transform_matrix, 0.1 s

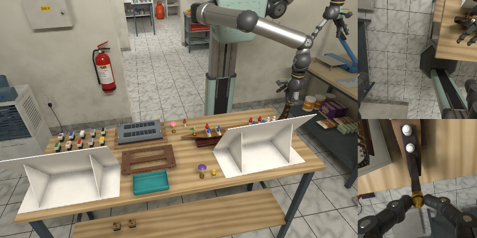R 534 142 201, -5 2 -100, -99 11 5, 13, tips 0 -15 145, 23 98 134, 0 15 146, -23 96 135. L 418 344 496, 0 0 -100, 0 -100 0, 126, tips 0 76 145, 23 -102 129, 0 -74 147, -23 -102 129. Base. Camera 1442 -633 850, -80 15 -58, 20 98 -3
right matrix: -0.115 -0.992 -0.046 0.534 -0.993 0.114 0.018 0.142 -0.013 0.048 -0.999 0.201; gripper: 0.013; thumb: 0.000 -0.015 0.145; index: 0.023 0.098 0.134; middle: 0.000 0.015 0.146; ring: -0.023 0.096 0.135
left matrix: 1.000 0.000 -0.002 0.418 0.000 -1.000 -0.002 0.344 -0.002 0.002 -1.000 0.496; gripper: 0.126; thumb: 0.000 0.076 0.145; index: 0.023 -0.102 0.129; middle: 0.000 -0.074 0.147; ring: -0.023 -0.102 0.129
base: 0.000 0.000 0.000

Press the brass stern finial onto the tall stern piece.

right matrix: -0.115 -0.992 -0.046 0.534 -0.993 0.114 0.018 0.142 -0.013 0.048 -0.999 0.200; gripper: 0.009; thumb: 0.000 -0.014 0.145; index: 0.023 0.100 0.132; middle: 0.000 0.013 0.146; ring: -0.023 0.100 0.132
left matrix: 1.000 0.000 -0.002 0.418 0.000 -1.000 -0.001 0.344 -0.002 0.001 -1.000 0.496; index: 0.023 -0.103 0.129; ring: -0.023 -0.103 0.129
